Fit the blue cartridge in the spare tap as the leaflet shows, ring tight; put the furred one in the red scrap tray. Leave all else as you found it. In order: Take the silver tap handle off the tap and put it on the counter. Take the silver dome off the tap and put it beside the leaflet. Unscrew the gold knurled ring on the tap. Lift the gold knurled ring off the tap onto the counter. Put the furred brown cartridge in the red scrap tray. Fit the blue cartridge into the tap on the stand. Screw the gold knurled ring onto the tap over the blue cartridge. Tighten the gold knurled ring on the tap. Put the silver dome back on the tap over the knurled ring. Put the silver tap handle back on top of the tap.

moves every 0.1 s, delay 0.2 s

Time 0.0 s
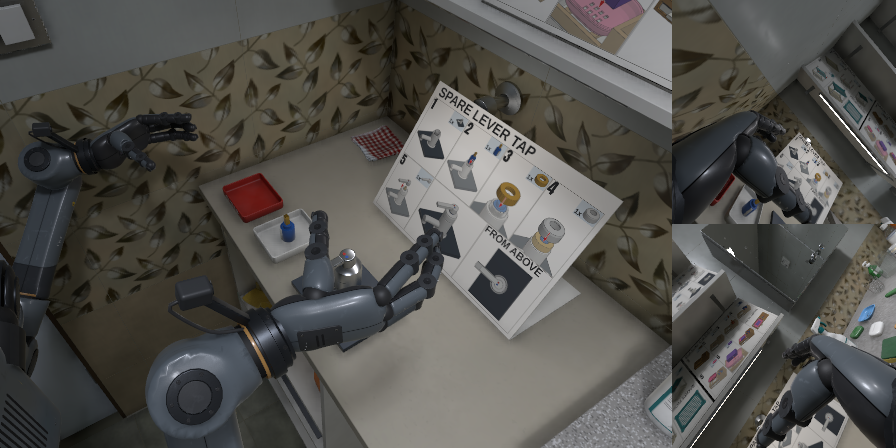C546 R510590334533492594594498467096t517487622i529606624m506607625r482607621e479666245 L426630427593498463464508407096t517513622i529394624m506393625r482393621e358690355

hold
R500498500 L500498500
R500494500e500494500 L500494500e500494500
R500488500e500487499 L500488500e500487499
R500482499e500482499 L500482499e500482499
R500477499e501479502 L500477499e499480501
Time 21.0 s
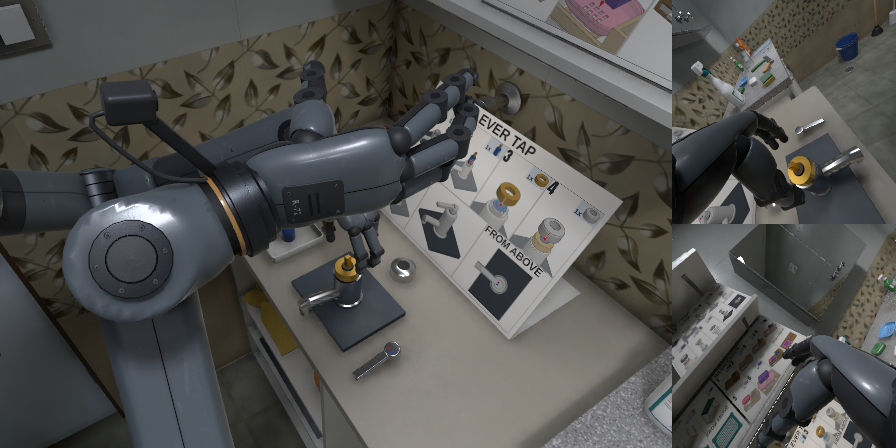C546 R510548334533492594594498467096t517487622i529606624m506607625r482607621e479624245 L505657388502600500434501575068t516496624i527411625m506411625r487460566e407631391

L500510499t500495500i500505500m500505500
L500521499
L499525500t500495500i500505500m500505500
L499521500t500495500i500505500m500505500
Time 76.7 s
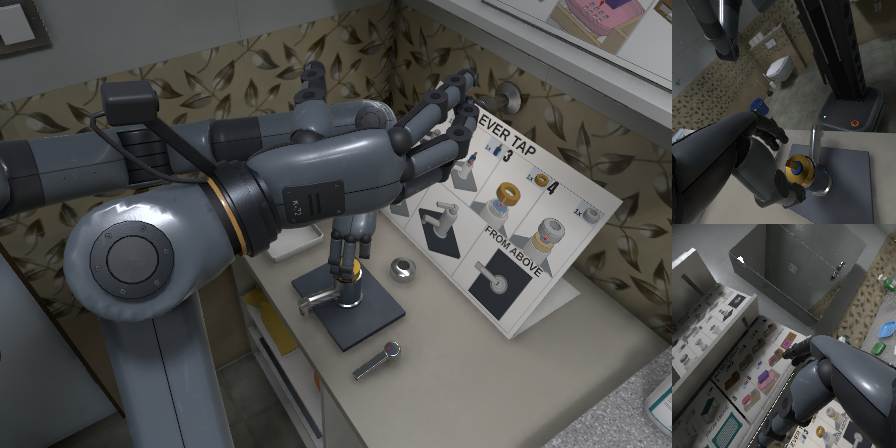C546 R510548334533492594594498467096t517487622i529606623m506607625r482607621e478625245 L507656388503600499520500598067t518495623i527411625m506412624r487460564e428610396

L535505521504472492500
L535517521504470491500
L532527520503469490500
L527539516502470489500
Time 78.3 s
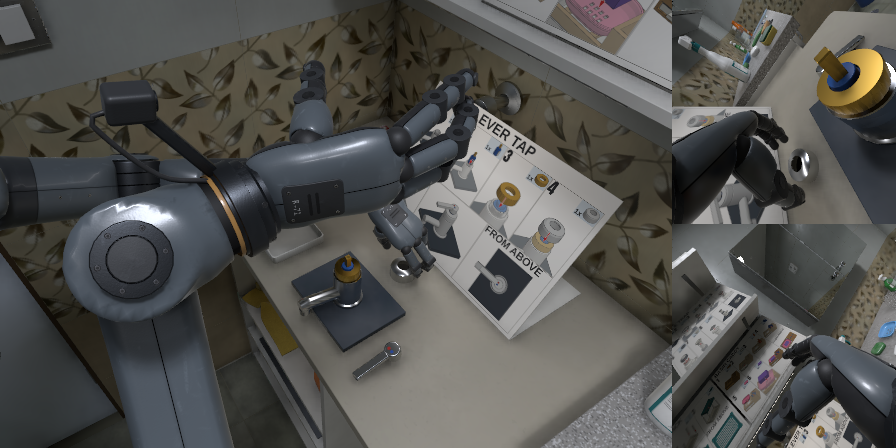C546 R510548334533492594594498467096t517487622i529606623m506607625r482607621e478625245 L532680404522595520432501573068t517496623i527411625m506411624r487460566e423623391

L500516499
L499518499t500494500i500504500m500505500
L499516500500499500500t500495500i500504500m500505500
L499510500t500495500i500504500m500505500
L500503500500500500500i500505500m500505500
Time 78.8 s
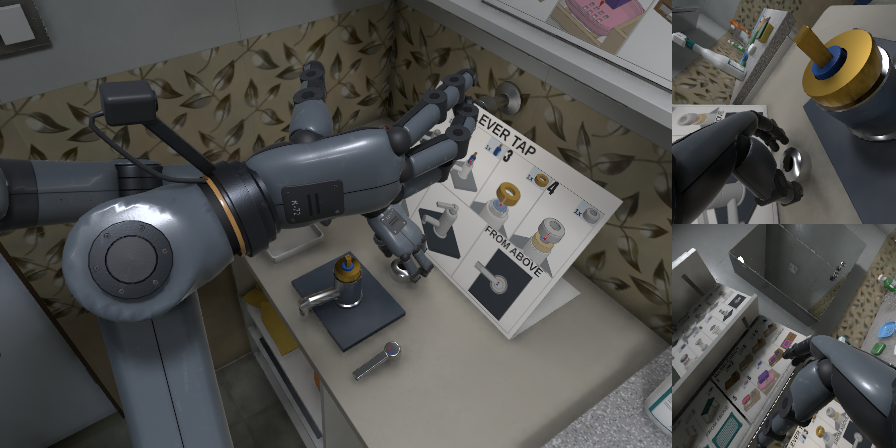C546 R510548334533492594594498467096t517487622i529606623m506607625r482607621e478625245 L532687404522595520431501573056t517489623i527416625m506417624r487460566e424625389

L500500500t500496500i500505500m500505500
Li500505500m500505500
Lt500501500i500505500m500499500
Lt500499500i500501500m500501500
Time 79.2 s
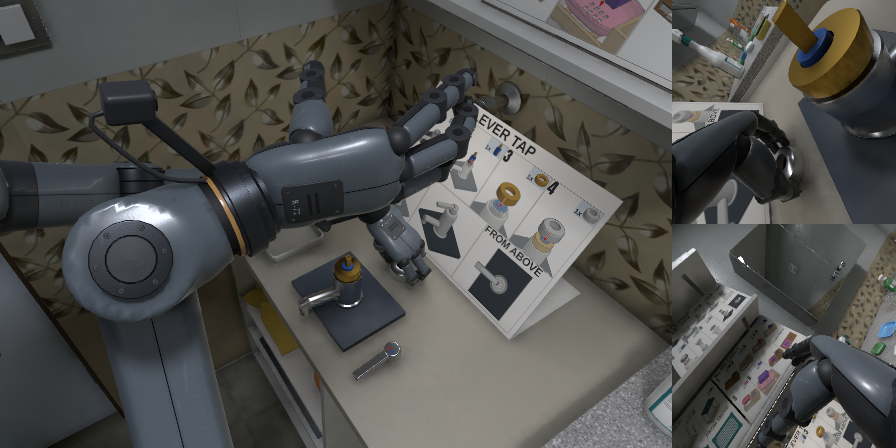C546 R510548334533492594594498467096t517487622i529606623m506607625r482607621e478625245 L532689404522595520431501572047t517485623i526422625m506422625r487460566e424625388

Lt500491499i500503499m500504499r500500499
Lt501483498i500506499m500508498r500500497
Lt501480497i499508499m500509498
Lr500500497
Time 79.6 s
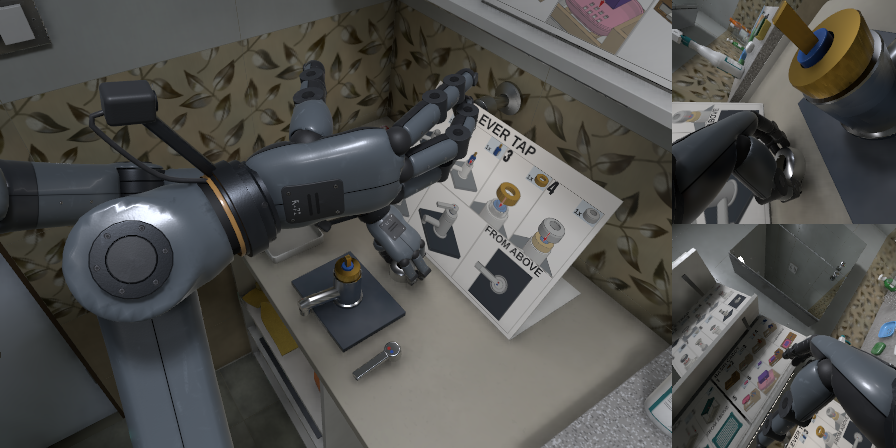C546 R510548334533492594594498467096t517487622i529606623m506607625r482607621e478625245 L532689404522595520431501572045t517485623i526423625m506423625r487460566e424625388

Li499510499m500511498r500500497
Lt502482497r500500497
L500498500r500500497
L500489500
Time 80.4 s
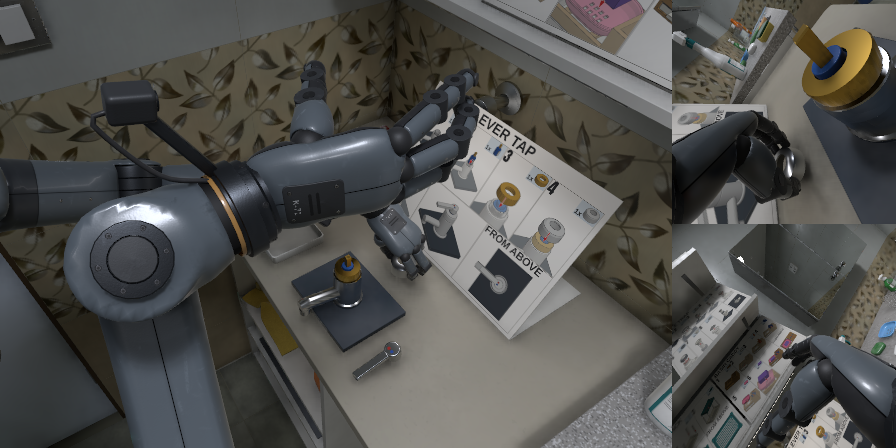C546 R510548334533492594594498467096t517487622i529606623m506607625r482607621e478625245 L532681404522595520431501572043t517484624i526424625m506423625r487459559e421623391

L481448488
L472455483
L464464479
L458478475
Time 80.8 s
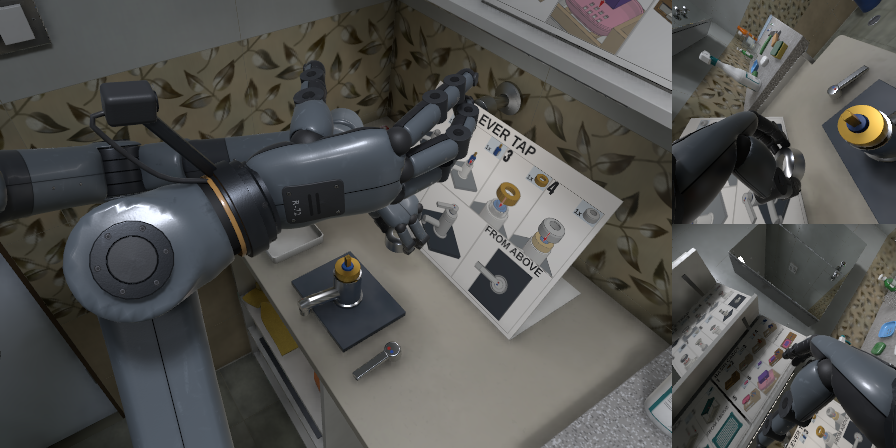C546 R510548334533492594594498467096t517487622i529606623m506607625r482607621e478625245 L525658400523595520431501572043t517484624i526424625m506423625r487458557e411620399

L457492474e459505504
L468506480
L482514489
L493511496
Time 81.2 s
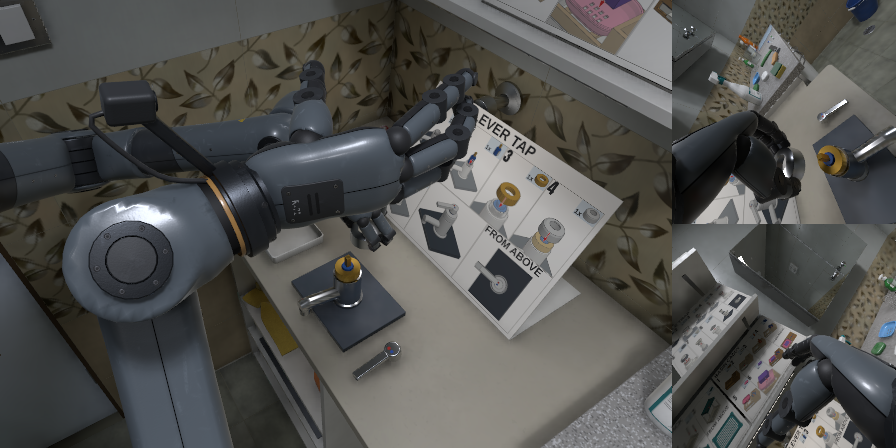C546 R510548334533492594594498467096t517487622i529606623m506607625r482607621e478625245 L508650390523595521431501572043t517484624i526424625m506423625r487458556e394621401

hold
hold
hold
hold
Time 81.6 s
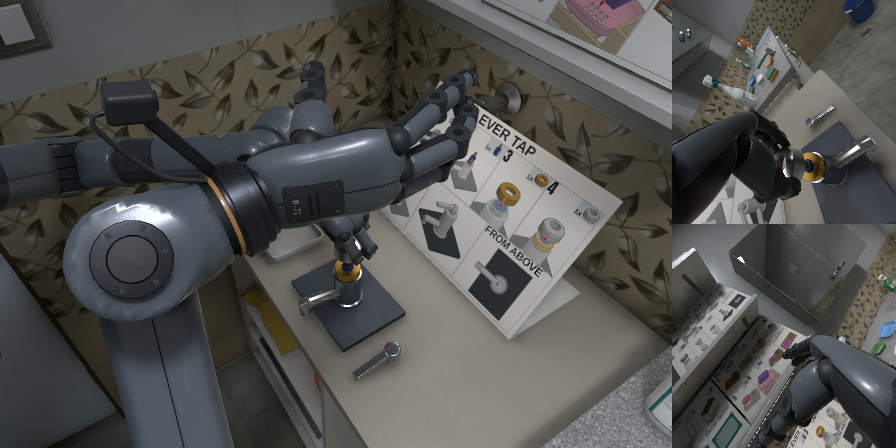C546 R510548334533492594594498467096t517487622i529606623m506607625r482607621e478625245 L505654388522595520431501572043t517484624i526424625m506423625r487458556e392622401

L499507498
L498514498
L499516498
L499516499
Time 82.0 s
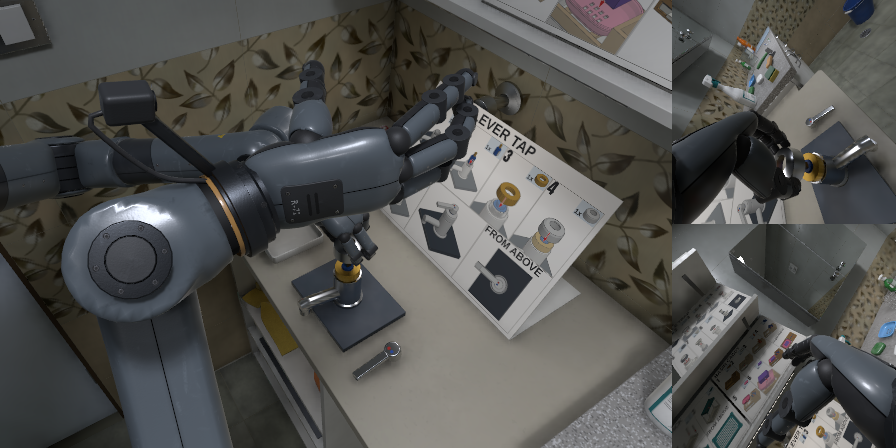C546 R510548334533492594594498467096t517487622i529606623m506607625r482607621e478625245 L504656388522595520431501573043t517484624i526424625m506423625r487458556e392623400

L499515500
L500513500
L500510500
L500508500
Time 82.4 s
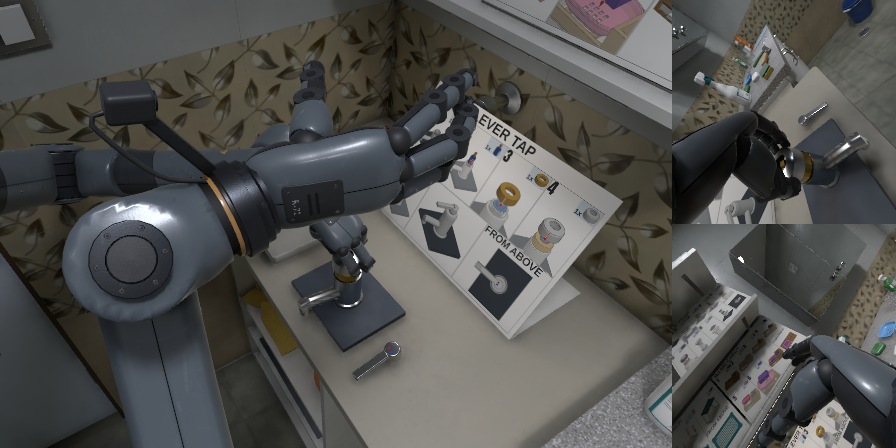C546 R510548334533492594594498467096t517487622i529606623m506607625r482607621e478625245 L504663387522595520431501572043t517484624i526424625m506423625r487458556e391625399

L500506500
L500505500
L500504500
L500503500
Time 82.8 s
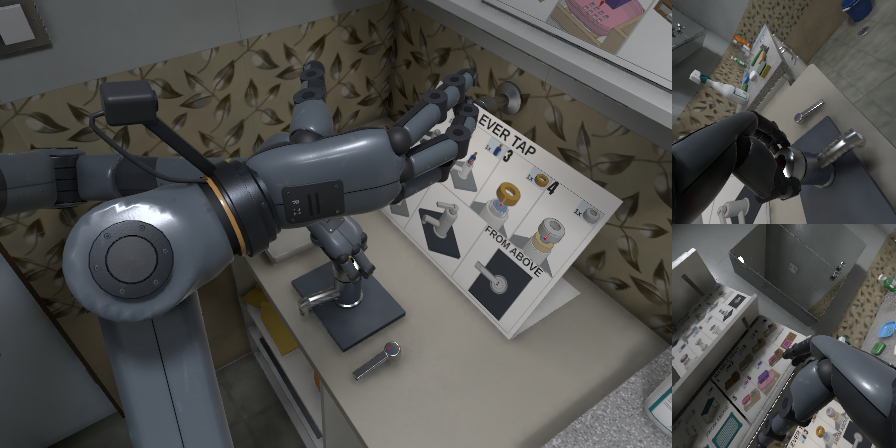C546 R510548334533492594594498467096t517487622i529606623m506607625r482607621e478625245 L504666387522595520431501572043t517484624i526424625m506423625r487458556e391626398

hold
hold
L499500500t502485498i500507499m500507499r500499500
L499499500t501495500i500502500m500502500
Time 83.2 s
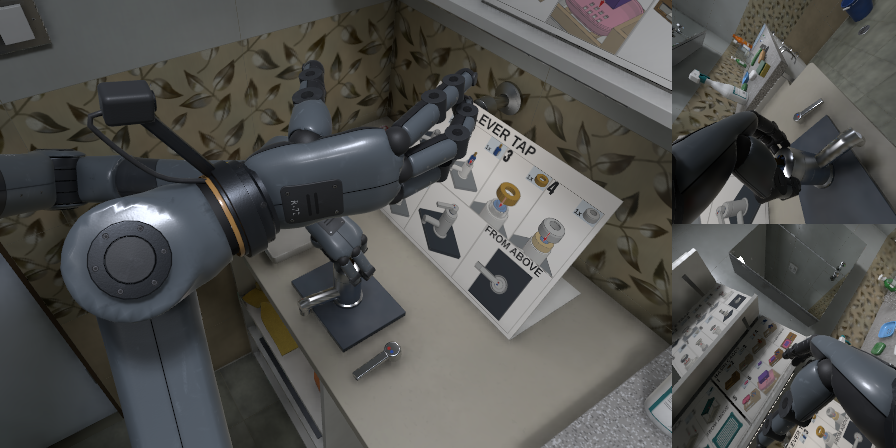C546 R510548334533492594594498467096t517487622i529606623m506607625r482607621e478625245 L504667387522595520431501572043t517484624i526424625m506423625r487458556e391626398

L499499500t500501500i500499500m500499500r500501500
Lt500501500i500499500r500501500
Lt500502500i500498500m500499500
L500498500t500502500i500498500m500498500
L500494500t500505500i501494500m500495500r500500502
L500488500t500504500m500495500r500501505
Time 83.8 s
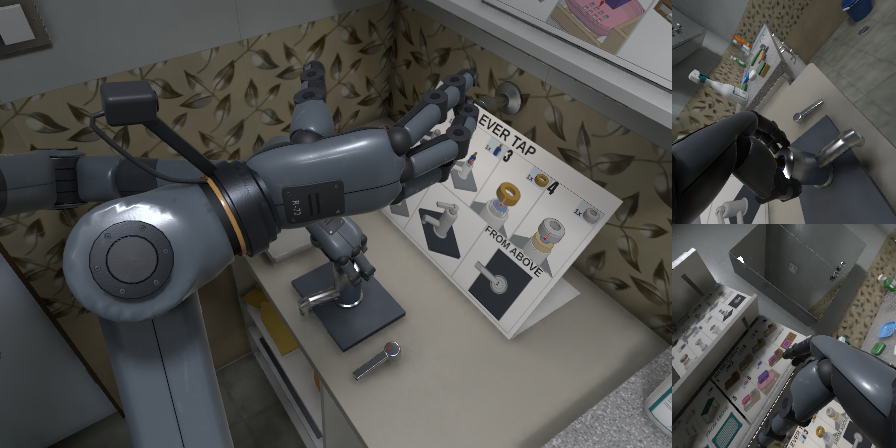C546 R510548334533492594594498467096t517487622i529606623m506607625r482607621e478625245 L504667387522595520431501572048t517486624i526421625m506421625r487459556e391626398

L500477500i500497500m500497500r500501505
L501468498r500501506
L506471490499501500500r500500505
L512480481499502501500r500500504
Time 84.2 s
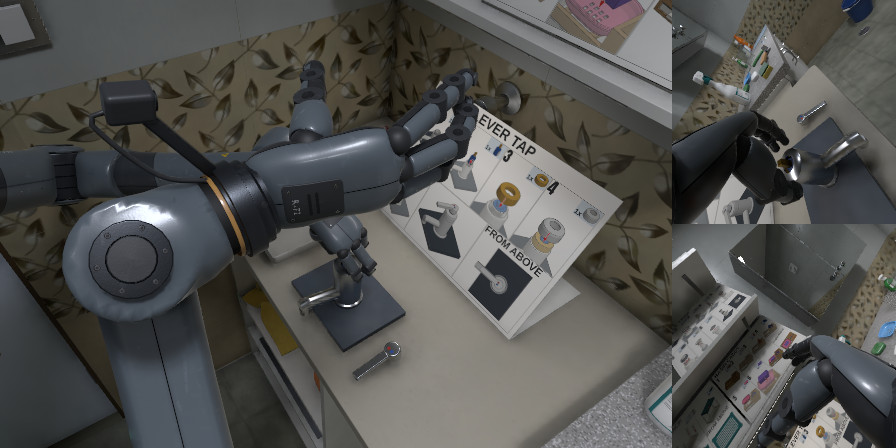C546 R510548334533492594594498467096t517487622i529606623m506607625r482607621e478625245 L504659387522595520431501572057t517490624i527416625m506416625r487460561e391623400

L521492467498503501500
L528503458498503501500
L529517457498503502500
L525530461498503501500
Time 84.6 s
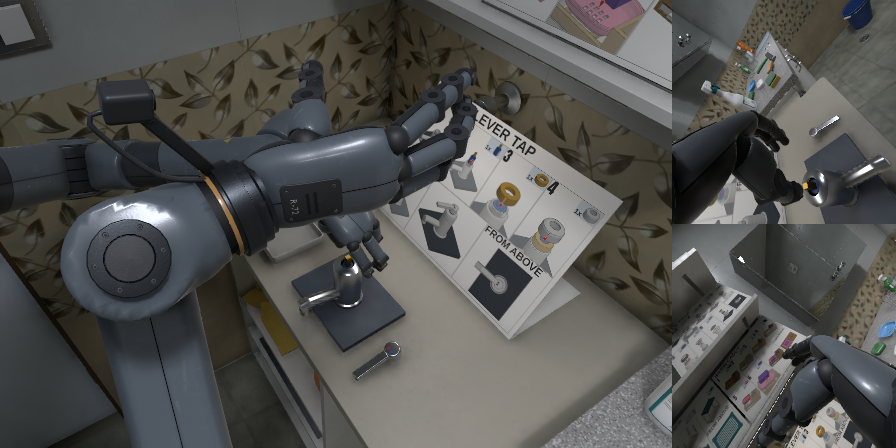C546 R510548334533492594594498467096t517487622i529606623m506607625r482607621e478625245 L511653376522596517434502575057t517490624i527416625m506416625r487460566e403624398

L519542469498503501500
L514548478498502500500
L508543488498502500500
L503535495
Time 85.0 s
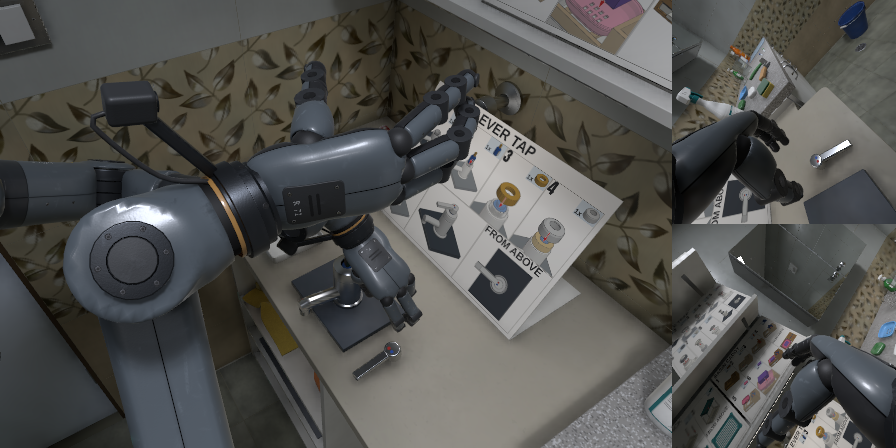C546 R510548334533492594594498467096t517487622i529606623m506607625r482607621e478625245 L522667360519597513437502578057t517490624i527416625m506416625r487460566e413630390

L500520499
hold
hold
L500500500
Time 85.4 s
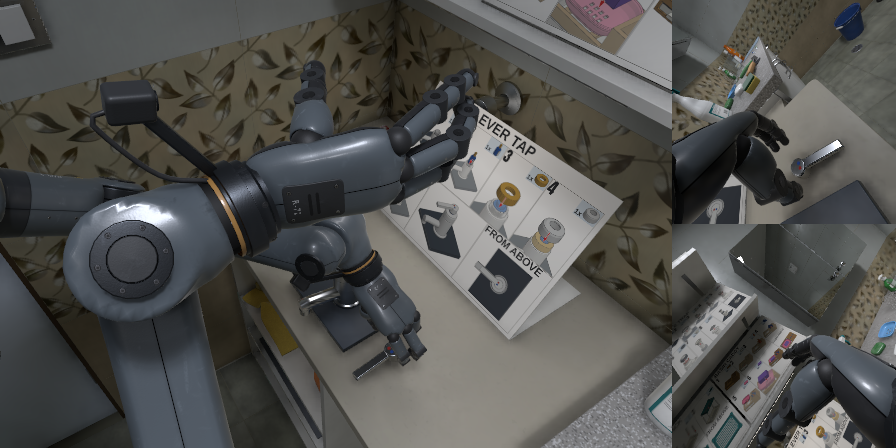C546 R510548334533492594594498467096t517487622i529606623m506607625r482607621e478625245 L523680358520597512438503578057t517490624i527416625m506416625r487460566e413632387

hold
hold
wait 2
L501508500t500495500i500504500m500505500
L502516501500501500500
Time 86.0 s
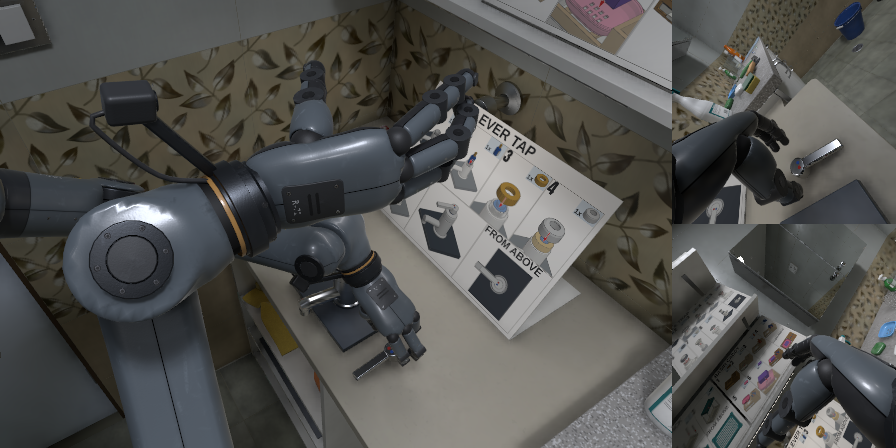C546 R510548334533492594594498467096t517487622i529606623m506607625r482607621e478625245 L523680358520597512438503578057t517490624i527416625m506416625r487460566e413632387

L502518501i500504500m500506500
L502516501t500496500i500505500m500506500
L501510500t500496500i500505500m500506500
Lt500496500i499506500m500506500
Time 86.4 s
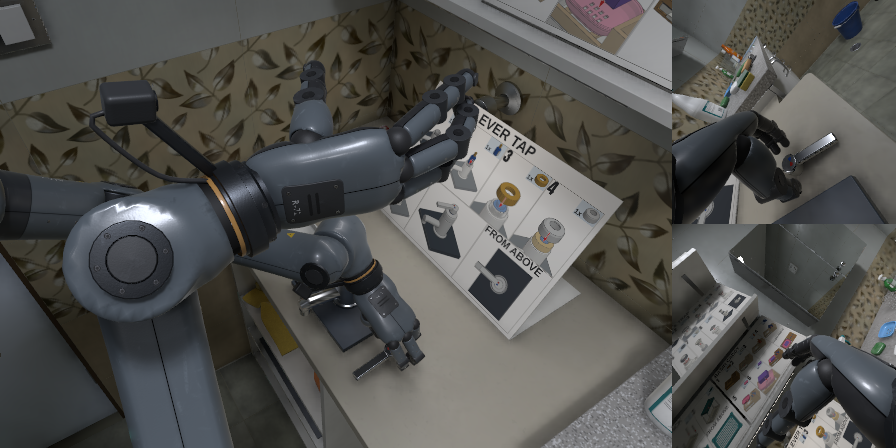C546 R510548334533492594594498467096t517487622i529606623m506607625r482607621e478625245 L524687359520597512439503579046t517485624i526422625m506423625r487460566e414634385

L499500500500501500500t500496500i499507500m500506500
Lt500496500i499507500m500506500
Lt500496500i499507500m500506500
Lt500495500i499507500m500506500
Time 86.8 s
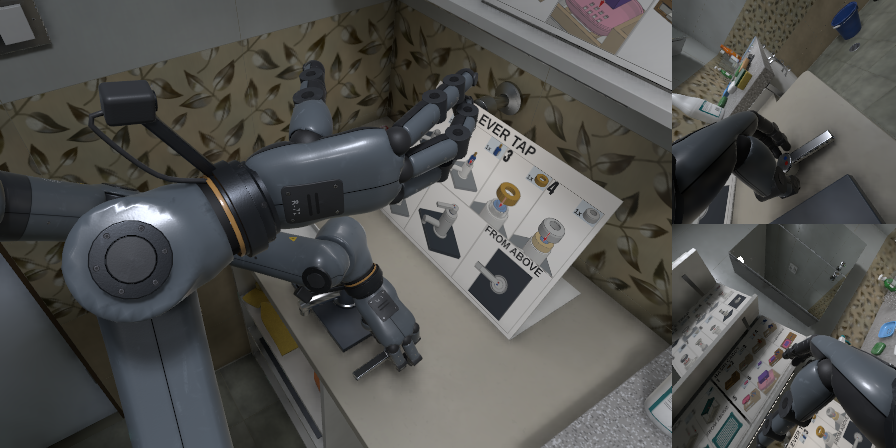C546 R510548334533492594594498467096t517487622i529606623m506607625r482607621e478625245 L524688359520597511439503579033t517480624i526430625m506431625r487460566e414634385

Lt500495500i499507500m500506500
Lt500495500i499507500m500506500
Lt500498499i500503499m500502499
Lt501490498i500505498m500504498r500500499
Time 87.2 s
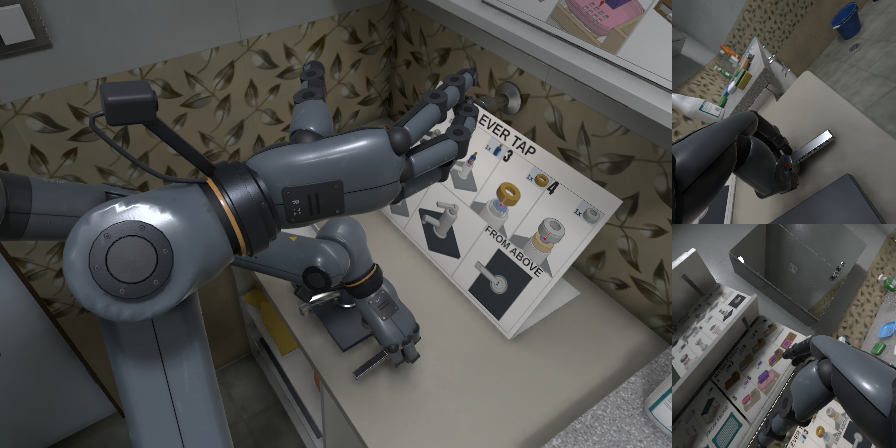C546 R510548334533492594594498467096t517487622i529606623m506607625r482607621e478625245 L524688359520597511439503579023t517477624i525437626m506437626r487460566e414634385

Lt502482495i499508496m500507496r500500497
Lt502477493i499511496m500509495
L500497500t502478494m500509496r500500497
L500488500i499512496m500510496r500500497
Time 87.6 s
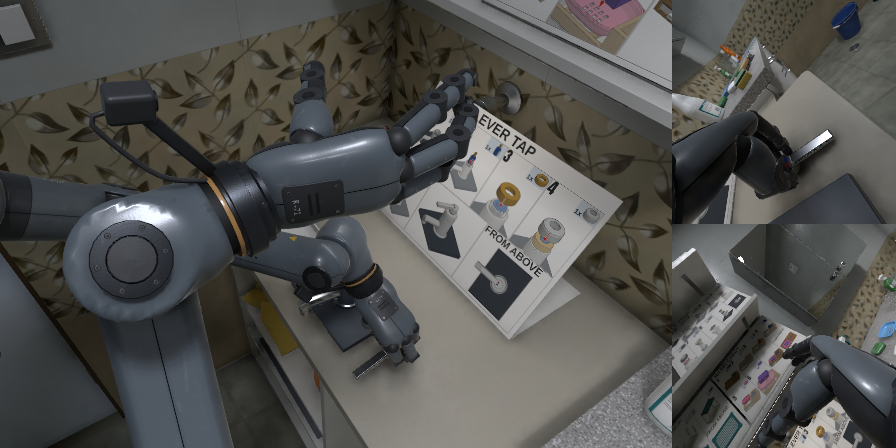C546 R510548334533492594594498467096t517487622i529606623m506607625r482607621e478625245 L524688359520597511439503579020t517475623i525438625m506438624r487460564e414634385

L500476500r500500497
L498461503498500502500r500500497
L495449508497501504500
L490446517497502505500t502478494r500499497
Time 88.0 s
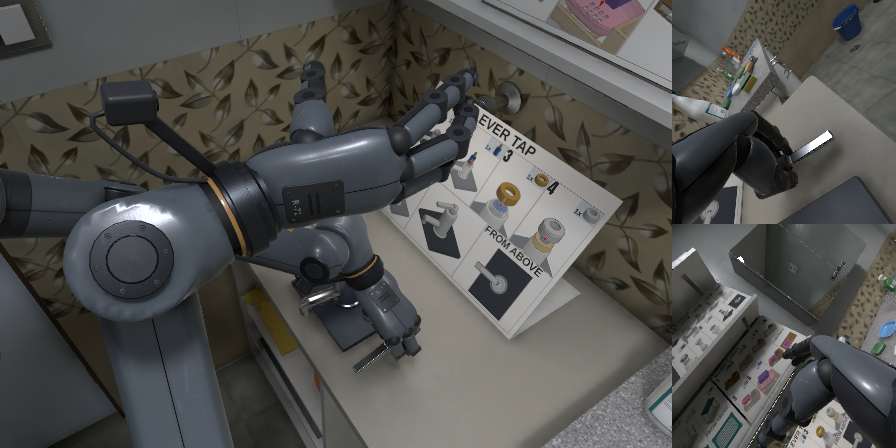C546 R510548334533492594594498467096t517487622i529606623m506607625r482607621e478625245 L523678359519598510439503579020t517475623i525438625m506438624r487460560e414631388

L485449525497502506500
L480456533497502506500
L476463539497502506500r500499499
L473472542496502506500
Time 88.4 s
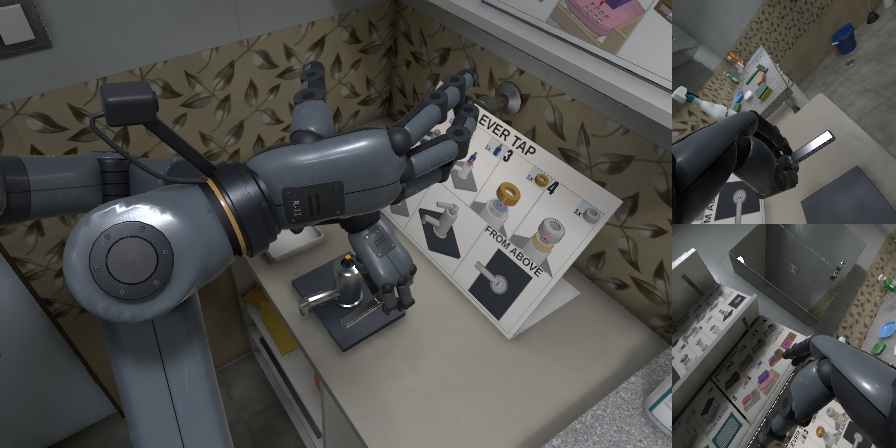C546 R510548334533492594594498467096t517487622i529606623m506607625r482607621e478625245 L517656369512599506441502581020t517475623i525438625m506438624r487459557e413622396

L474481542496502505500
L481495532498501504500
R500500500 L489506518499501503500
L495506508
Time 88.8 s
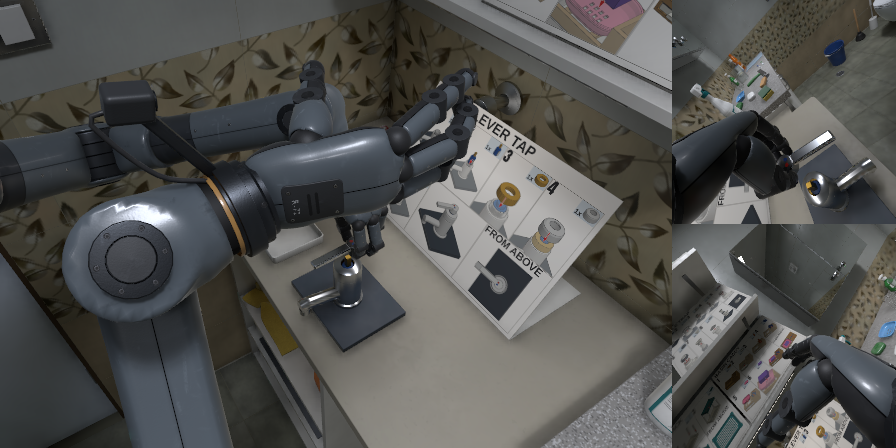C546 R510548334533492594594498467096t517487622i529606623m506607625r482607621e478625245 L506648386506600501443502582020t517475623i525438625m506438624r487458557e406616402

L499502502
hold
hold
hold
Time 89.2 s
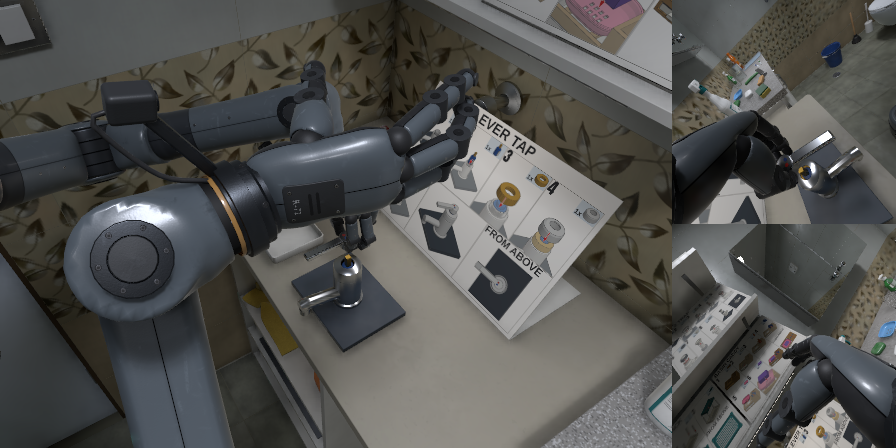C546 R510548334533492594594498467096t517487622i529606623m506607625r482607621e478625245 L505649388504600501444502583020t517475623i525438625m506438624r487458557e406616402

hold
L500501500
L500503499
L500505499
L500505499
L500505499
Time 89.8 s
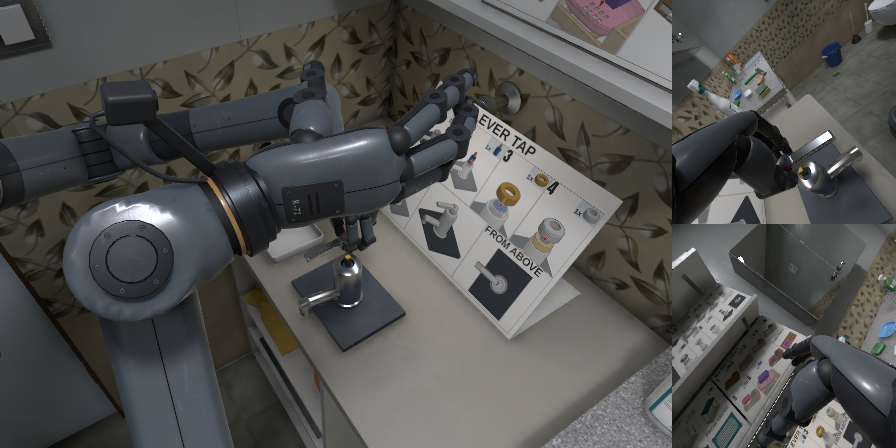C546 R510548334533492594594498467096t517487622i529606623m506607625r482607621e478625245 L505650388504600501444502583020t517475623i525438625m506438624r487458557e406617402

L500505499
L500505500
L499505500
L499505499
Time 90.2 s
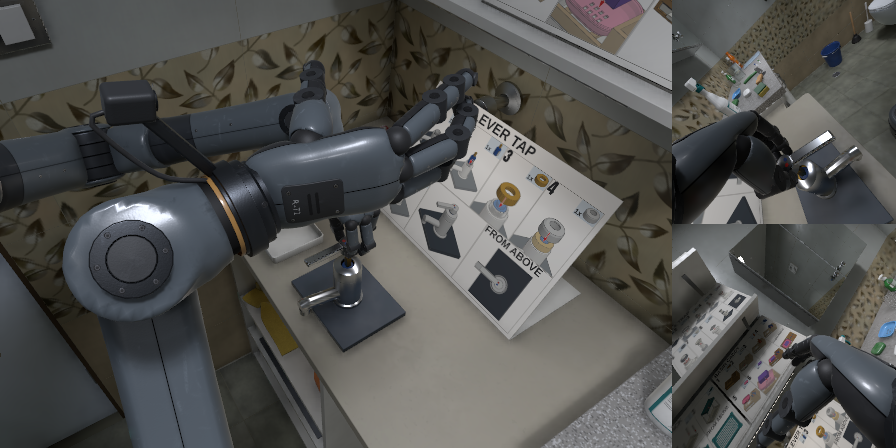C546 R510548334533492594594498467096t517487622i529606623m506607625r482607621e478625245 L505653388504600501443502582020t517475623i525438625m506438624r487458557e405618401

L500505499
L500506500
L500506500
L500505499
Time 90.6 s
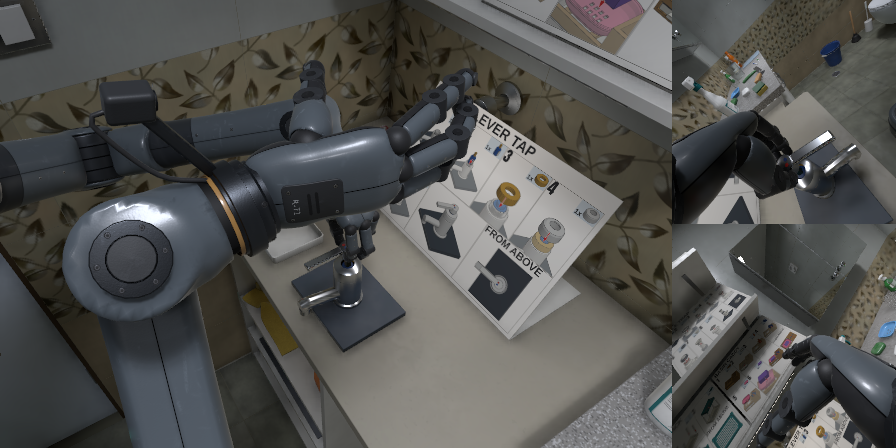C546 R510548334533492594594498467096t517487622i529606623m506607625r482607621e478625245 L505655388504600501444502583020t517475623i525438625m506438624r487458557e405618401

L500505499
L500506500
L500506500
L500505499
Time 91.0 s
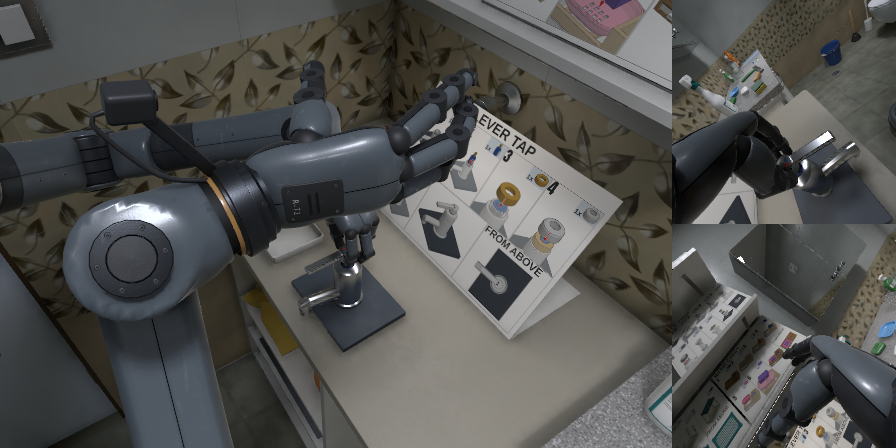C546 R510548334533492594594498467096t517487622i529606623m506607625r482607621e478625245 L505658388504600501443502582020t516475623i525438624m506438624r487458557e405619401

L500505499500499500500
L499506500500498500500
L499505500
hold
